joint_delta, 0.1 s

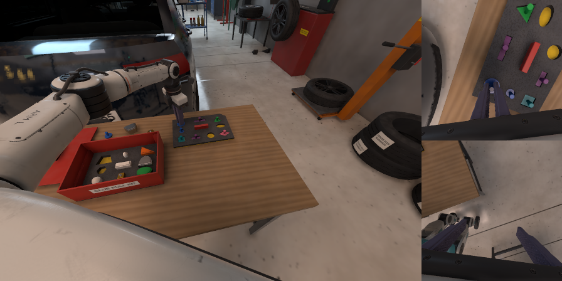R joints -7 114 33 110 -58 104 -148, 337 -380 333, 0 0 -100, 0 -100 0, 128. L joints 83 29 -96 40 93 -79 -20, 625 334 30, 1 0 -100, -52 -85 0, 11. Torso joints 374. Base. Head 17 49. Camera 144 23 520, 62 19 -76, 30 -96 0

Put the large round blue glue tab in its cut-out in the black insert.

L497498501496499503498489 B500500500 E499500
